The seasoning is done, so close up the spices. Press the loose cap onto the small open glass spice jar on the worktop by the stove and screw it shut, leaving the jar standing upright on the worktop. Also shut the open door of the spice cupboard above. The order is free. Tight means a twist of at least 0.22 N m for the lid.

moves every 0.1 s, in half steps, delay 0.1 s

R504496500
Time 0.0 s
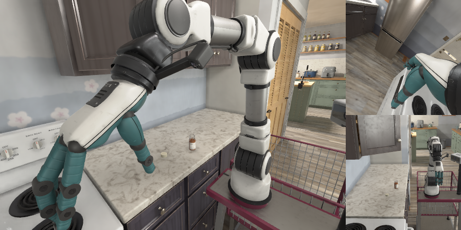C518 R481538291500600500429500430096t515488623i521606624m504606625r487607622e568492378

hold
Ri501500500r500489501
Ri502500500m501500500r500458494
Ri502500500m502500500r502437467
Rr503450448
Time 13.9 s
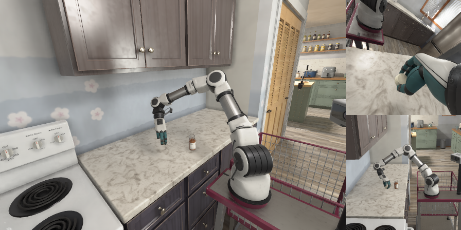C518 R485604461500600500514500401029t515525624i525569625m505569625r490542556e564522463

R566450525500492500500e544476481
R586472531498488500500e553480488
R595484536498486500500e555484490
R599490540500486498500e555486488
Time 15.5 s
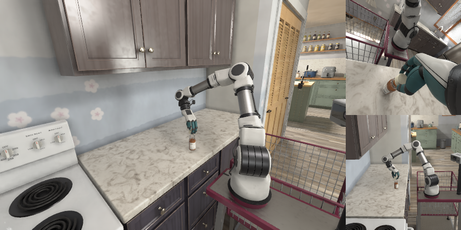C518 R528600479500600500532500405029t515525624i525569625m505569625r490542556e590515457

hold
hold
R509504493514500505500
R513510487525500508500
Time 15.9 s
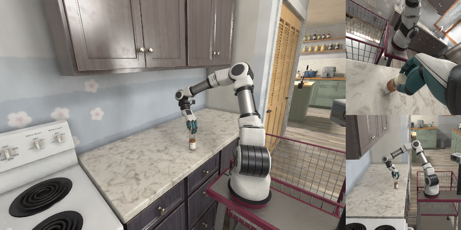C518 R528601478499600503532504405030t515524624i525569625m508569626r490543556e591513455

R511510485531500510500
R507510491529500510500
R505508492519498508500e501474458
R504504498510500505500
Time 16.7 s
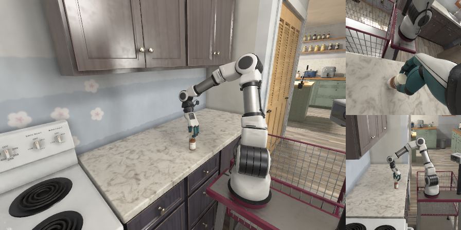C518 R529604478492597525532526409030t515524624i525569625m508569626r490543556e593506443

hold
R502500502
R502500502496500500500t506541482
R502500502492500497500
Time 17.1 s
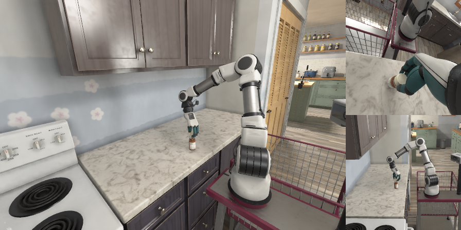C518 R528604478492597523532525408030t515524624i525569625m508569626r490543556e593507445

R502500502490500497500
R504500502488500495500
R504500502484500495500
R502500502482500495500
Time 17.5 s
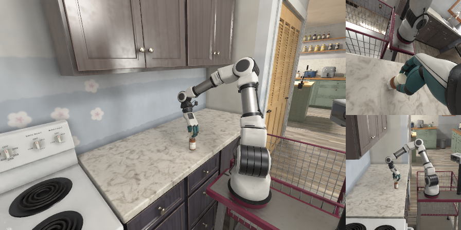C518 R528605478495599514533515407030t516524624i525569625m508569625r490543556e592511451

R502502502482500495500
R502502502482500495500
R502502502486500495500
R502502502490500497500
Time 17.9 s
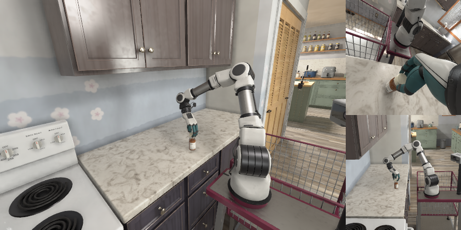C518 R528606478499600502533502406030t516524624i525569625m508569625r490543556e591516458

Re491506507
hold
hold
hold
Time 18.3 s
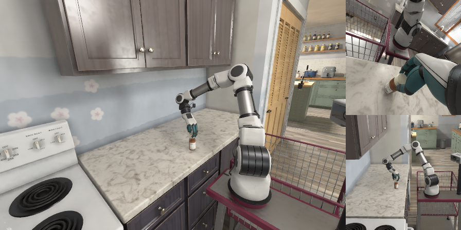C518 R528606478500600500533500406030t516524624i525569625m508569625r490543556e590517459

R502504500
R502512500500504500500
R502512500500518500500
R504510500500538500500
R504512500500562500500e521488484
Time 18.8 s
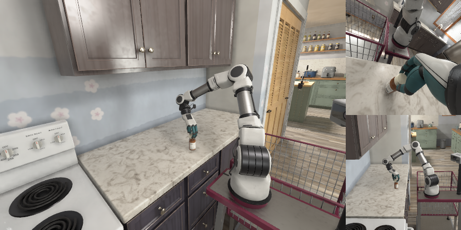C518 R528608478500600500528500404030t516524624i525569625m508569625r490543556e591517459

R504514500500580500500e526480470
R506514500500588500500t504542481i496479493e531474460
R506512500500588502500e530472454
R504512500502588502500e526468446
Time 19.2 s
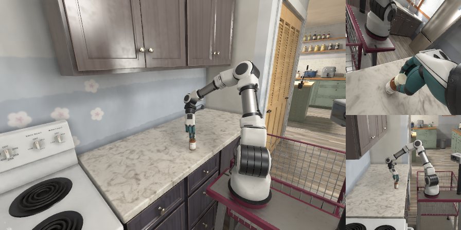C518 R528608478501600500474500403030t515524624i525568625m508569625r490543556e596513453

R504514500502590500500e519464437
R504514498500590500500e509464433
R504512498500588502500e500462428
R506514498500588502500e490464425
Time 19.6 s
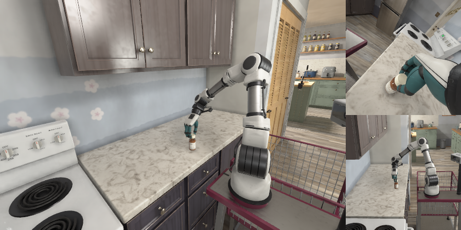C518 R528608478500600500416500445030t514524624i525568625m508569625r490543556e599502434

R506514500502590500500e478464420
R504512498500590500500e468468419
R504512498500590500500e456470418
R504514498500590500500e444474417
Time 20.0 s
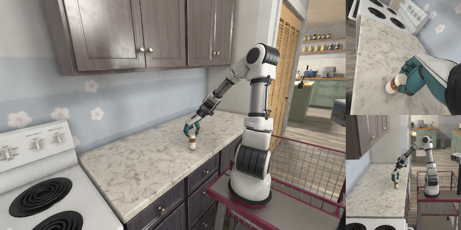C518 R528608478499600499400500508030t513524624i525568625m508569625r490543556e591494415

R504514498500590498500
R504512498500590498500
R504514498502588500500
R504514498502576500500
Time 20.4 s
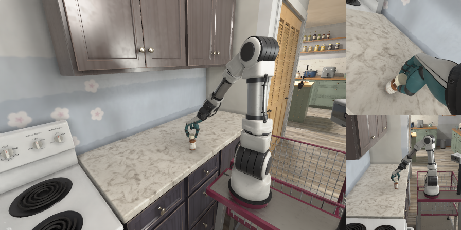C518 R528608478500600500426500567030t513524624i525568625m508569625r490543556e574491396

R504510496500566498500
R504510498498558498500e408514447
R502512500500556500500e371532436
R502512496500556500500e340558423
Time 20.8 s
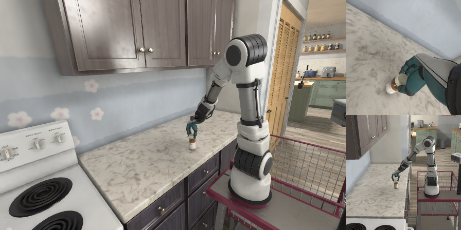C518 R528609478500600500461500592030t512524624i525568625m508569625r490543556e559493386

R502512496498556500500e326584420
R502512498498558500500e329608430
R502514498500562500500e340624441
R502514496500566498500e361630457
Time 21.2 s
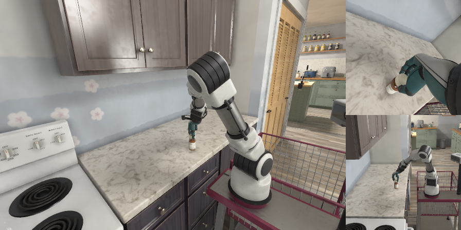C518 R528609478499600500501500600029t512524624i525568625m508569625r490543556e524510368

R502512496498574498500e376638474
R504512498498582500500
R504514498498586500500
R502514498498588500500
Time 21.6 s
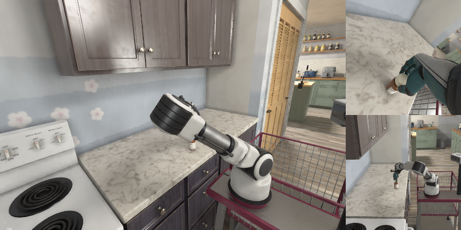C518 R528609478500600501558500581029t511524624i525568625m508569625r490543556e491548363

R502516498498590500500
R502516498498588500500e446604574
R502518498498570500500
R502518500498552500500
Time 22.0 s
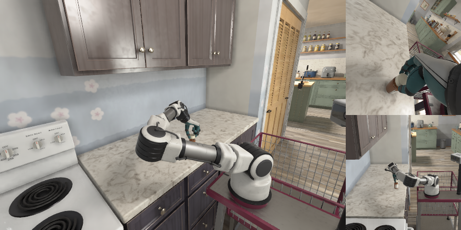C518 R528609478500600501595499531029t510524623i525568625m508570625r490543556e480568375

R502520498498546502500
R502524498498548502500
R502526498498550502500e488538555
R500528498498550502500t512540483i496481494
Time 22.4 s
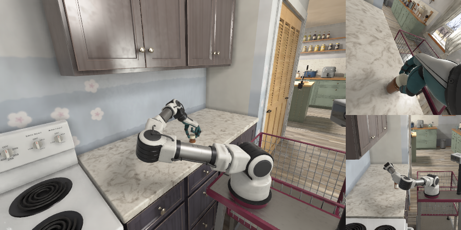C518 R528609478501600501600499502028t506525623i526567625m509570625r490543556e478572383

R500530498498548502500
R500532498498544502500
R498534500498542502500
R498534498498540504500e501510540
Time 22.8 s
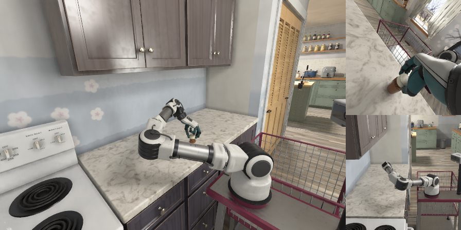C518 R529610479502600501595499468027t502527622i526566624m509571624r490543556e477576394

R498534498498536504500e504490530
R498534498500532504500e506478523
R496532500500526504500e507480517
R496532500500518504500e505488512
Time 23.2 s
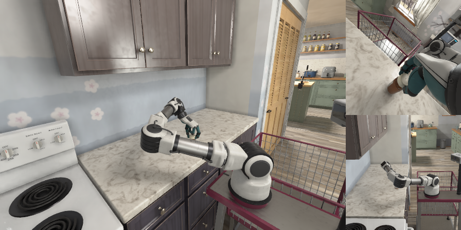C518 R529610478502600500582499442025t498528621i526564624m510571624r490543556e479570402

R496532500500510502500e500500506
hold
R496532500
R496532500502502504500
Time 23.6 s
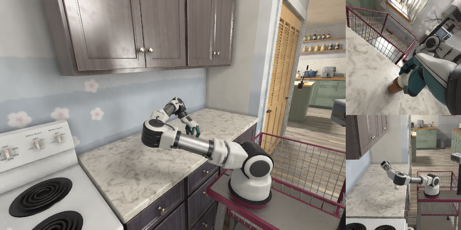C518 R529610478502600499578498438025t498528620i526564624m510572624r490543556e480568403

hold
hold
R496522500
R496510500e502488494
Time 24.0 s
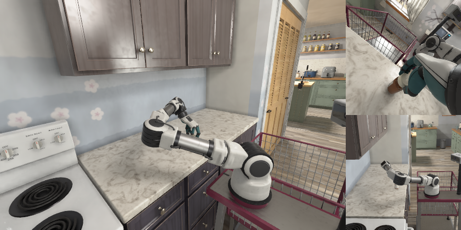C518 R529610478501600499578499438025t498528621i526564624m510572624r490543556e480567402

R496506500e506476494
R500502500t516533489i496486496m497479494e506476494
R502502500t505515497i498493498m498491498e504486496
Rt497500499i500500499m500500499e502496498
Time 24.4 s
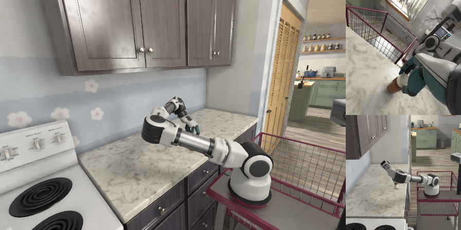C518 R528609478501600500578499437028t502526622i526566625m509572625r490543556e481562401

Rt497499499i500502500m501503500
Rt498497499i501504500m501505500
Rt506485501i501515501m500514500r500498504
Rt512474502i500528500m498523500r500499505
